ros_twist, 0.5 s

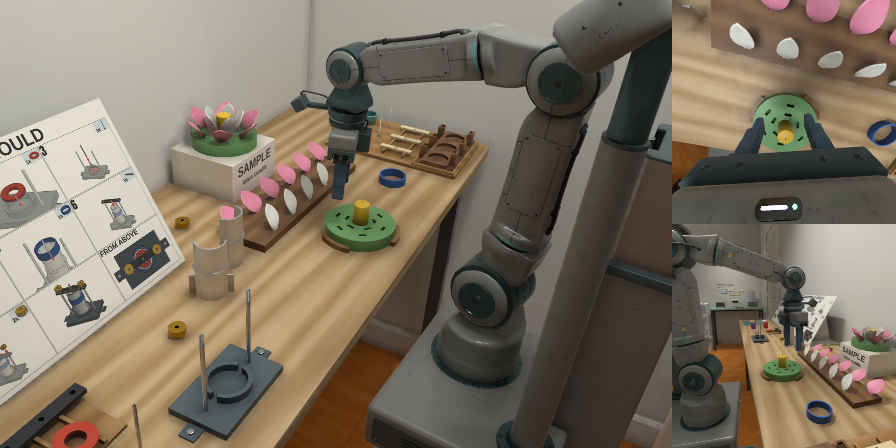R 375 -9 98, 2 0 -100, 39 -92 1, 57. Camera -120 901 649, 41 -75 -52, -86 -51 6

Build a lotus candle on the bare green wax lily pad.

twist: {linear: {x: 0.195, y: 0.075, z: 0.003}, angular: {x: 0.02, y: -0.06, z: -0.33}}
gripper: {position: 0.057}
